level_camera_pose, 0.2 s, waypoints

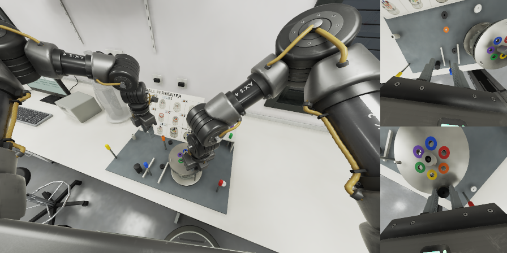R 25 502 252, -6 99 13, 90 0 43, 27. L -192 442 390, 0 100 0, 74 0 -67, 42. Base. Camera 683, 0 72 70, 100 0 0
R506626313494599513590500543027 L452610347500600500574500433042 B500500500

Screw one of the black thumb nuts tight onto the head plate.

R506625313494599512590500543000
